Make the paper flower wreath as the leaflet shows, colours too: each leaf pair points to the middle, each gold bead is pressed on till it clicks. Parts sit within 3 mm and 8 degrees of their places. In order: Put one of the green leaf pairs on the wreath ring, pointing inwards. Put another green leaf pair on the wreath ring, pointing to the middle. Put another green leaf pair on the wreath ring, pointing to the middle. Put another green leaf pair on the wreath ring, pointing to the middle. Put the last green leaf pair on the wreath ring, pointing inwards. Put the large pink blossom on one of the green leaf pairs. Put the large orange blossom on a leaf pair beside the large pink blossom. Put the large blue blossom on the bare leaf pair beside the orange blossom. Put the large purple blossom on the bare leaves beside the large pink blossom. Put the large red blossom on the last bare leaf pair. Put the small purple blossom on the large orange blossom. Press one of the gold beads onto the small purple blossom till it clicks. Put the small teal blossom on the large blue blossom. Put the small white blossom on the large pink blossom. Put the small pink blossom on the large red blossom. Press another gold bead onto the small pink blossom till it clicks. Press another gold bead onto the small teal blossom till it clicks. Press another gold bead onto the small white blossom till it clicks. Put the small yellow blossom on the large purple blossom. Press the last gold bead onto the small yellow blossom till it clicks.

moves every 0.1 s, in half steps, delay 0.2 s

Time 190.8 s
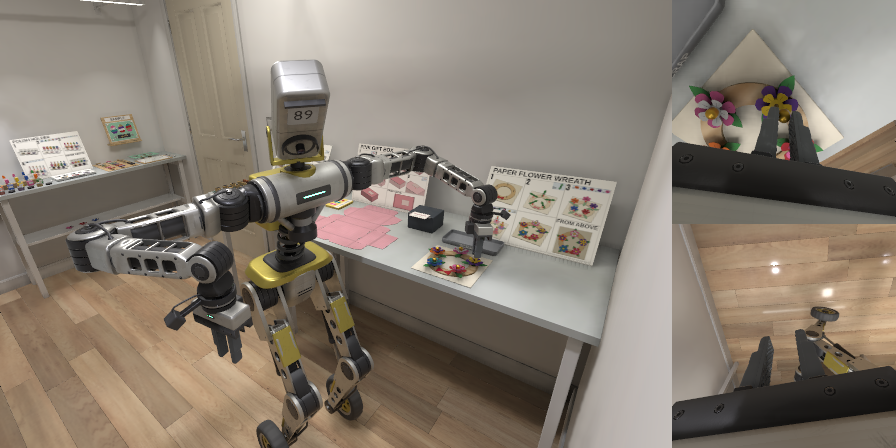C524 R438633387500600500414500552027e370581412 L613656517500600500492500400014e574583574

hold
hold
L500502498
L502508498
L502510500
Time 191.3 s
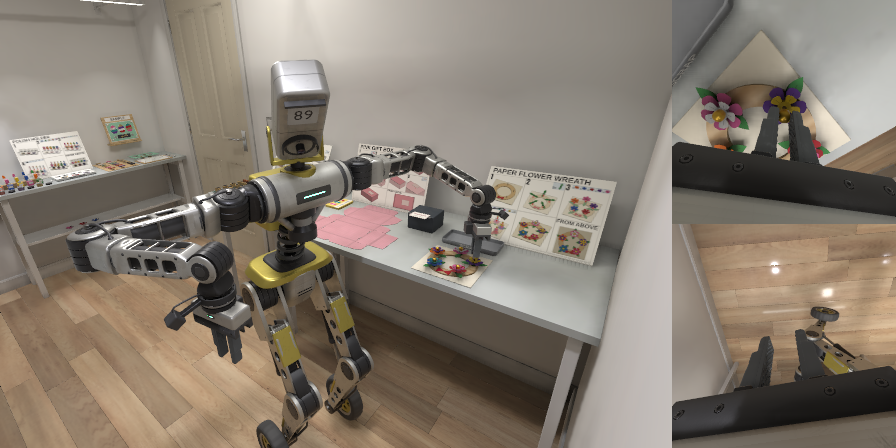C524 R438633387500600500414500552027e370581412 L613656518500600500492500400014e573583576

L500510500
L498510500
L500510500
L500510500
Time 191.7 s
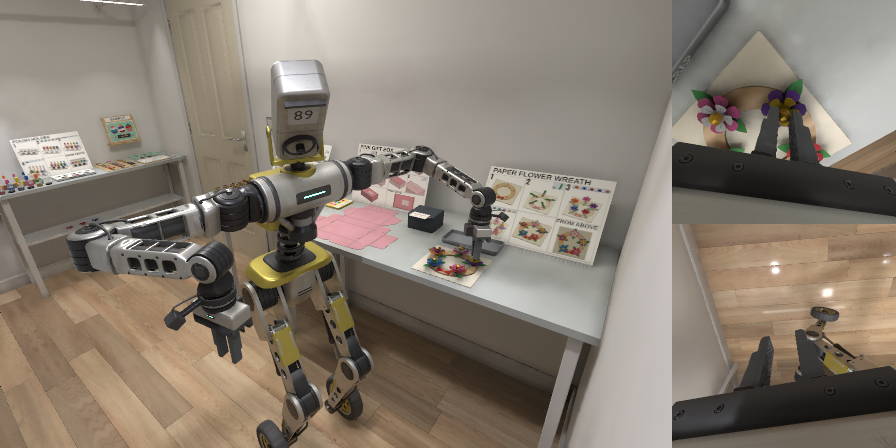C524 R438633387500600500414500552027e370581412 L613658518500600500492500400014e573583575

L500510500
L500508500
hold
L500504500
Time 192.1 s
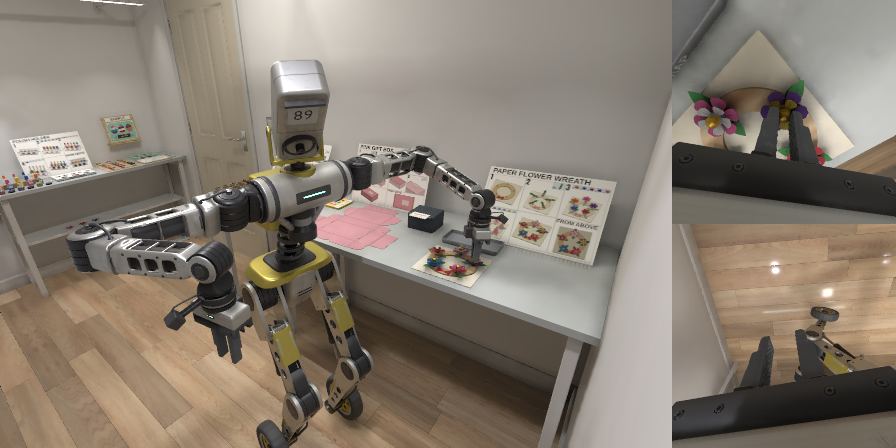C524 R438633387500600500414500552027e370581412 L613660518500600500492500400014e574583575

L500502500
hold
hold
L500500500500500500514
L500500500500500500513
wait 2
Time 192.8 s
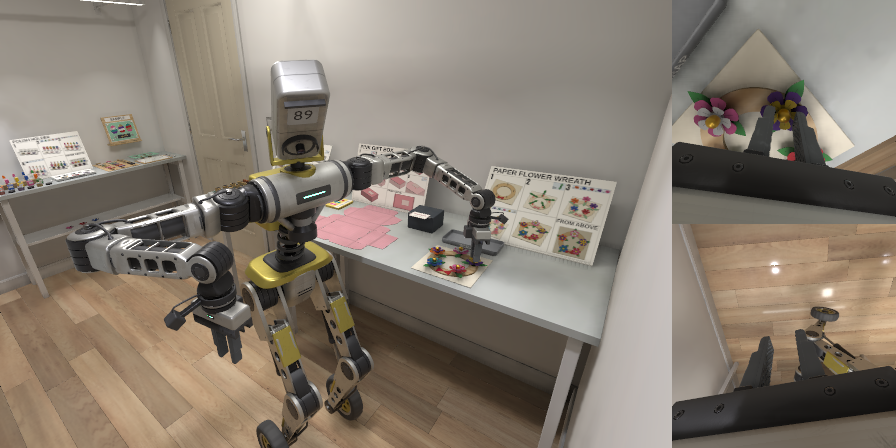C524 R438633387500600500414500552027e370581412 L613660518500600500492500400027e574584575

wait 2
L500478500
L498452500500500500540
L494430501500500500540
L488416501500500500540
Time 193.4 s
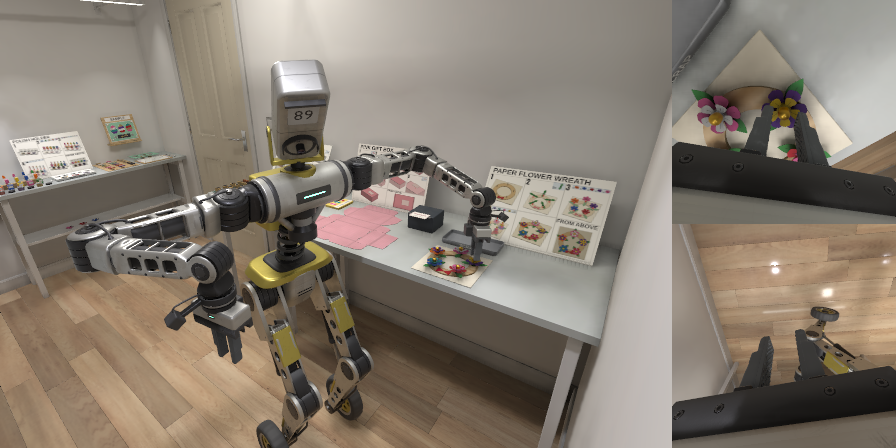C524 R438633387500600500414500552027e370581412 L613657518500600500492500400027e573583575

L478408502500500500537
L462410503e484504519
L438430507e478510524
L418456509e470510529
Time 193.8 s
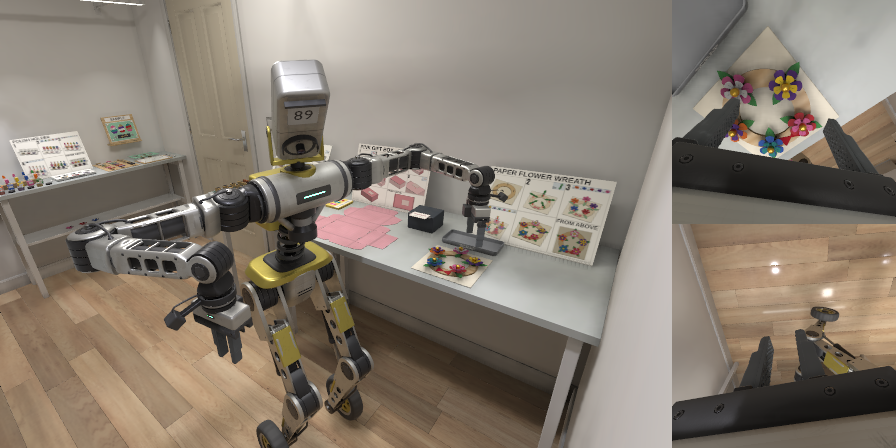C524 R438633387500600500414500552027e370581412 L609638518500600500492500400100e570582579

L414480509e468508529
L420494507e472508524
L436502505
L456502504
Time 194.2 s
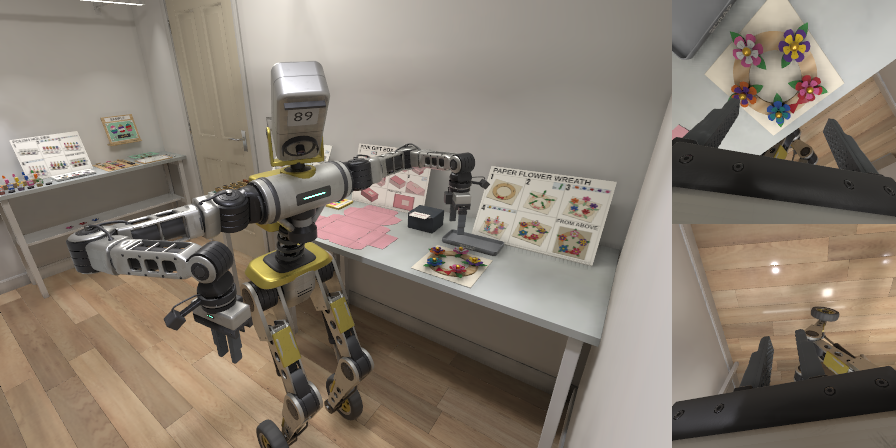C524 R438633387500600500414500552027e371582412 L592629520501600500492500400100e564584585

L476502502
hold
hold
hold
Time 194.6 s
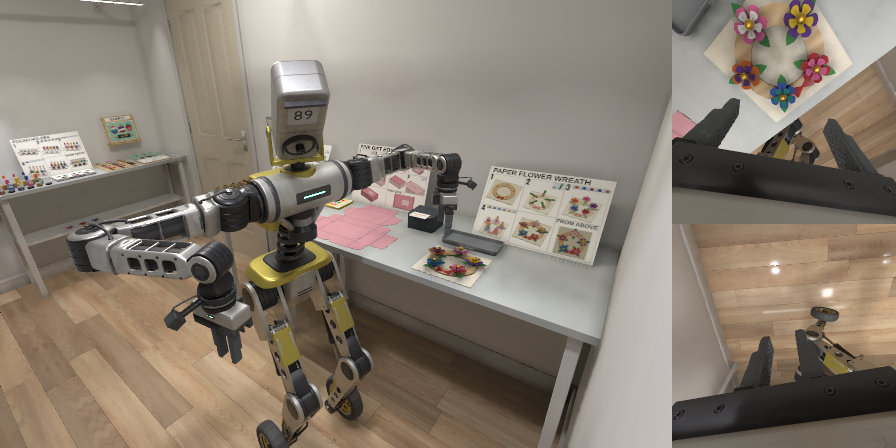C524 R438633387500600500414500552027e370581412 L584630521501600500492500400100e561585588

hold
hold
hold
hold
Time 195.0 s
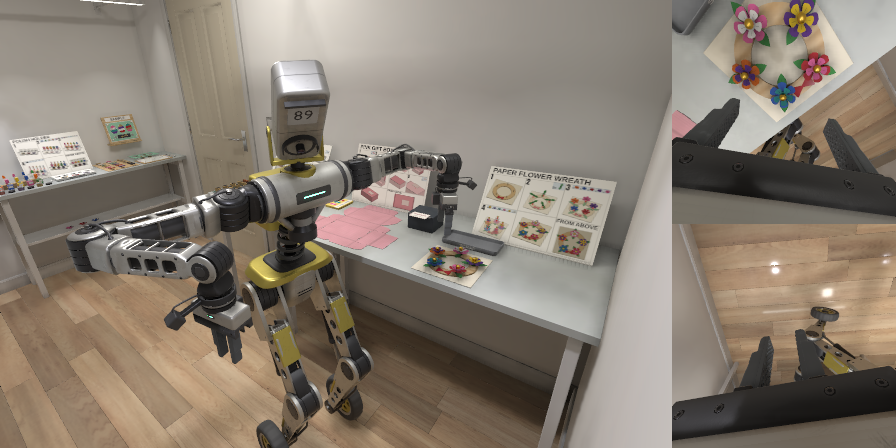C524 R438633387500600500414500552027e370581412 L584630521500600500492500400100e561585588

hold
hold
hold
hold
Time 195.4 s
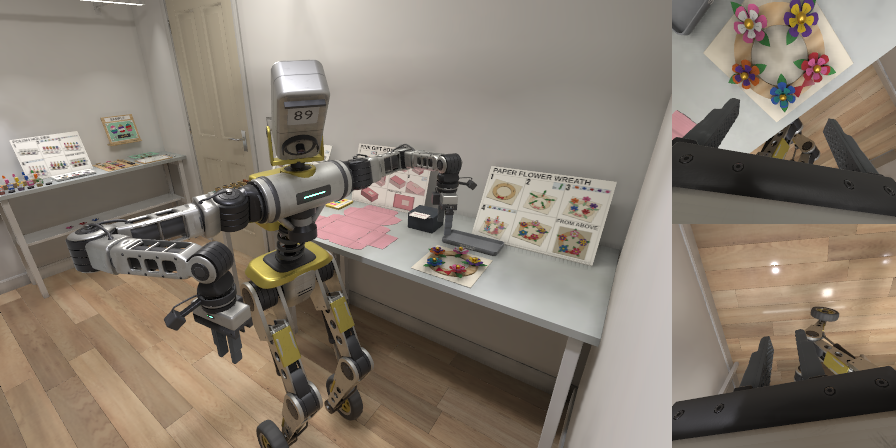C524 R438633387500600500414500552027e370581412 L584630521500600500492500400100e561585588

done
